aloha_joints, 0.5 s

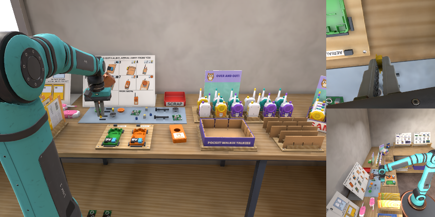R joints -60 -7 116 1 71 -3, 313 437 71, -1 1 -100, -89 46 1, 8. Base. Camera 97 -479 523, 47 77 -43, 85 -53 -2
[-1.043, -0.128, 2.030, 0.009, 1.236, -0.054, 0.07, 0.000, 0.000, 0.000]

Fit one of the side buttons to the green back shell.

[-0.943, -0.275, 2.196, 0.008, 1.222, -0.042, 0.00, 0.000, 0.000, 0.000]
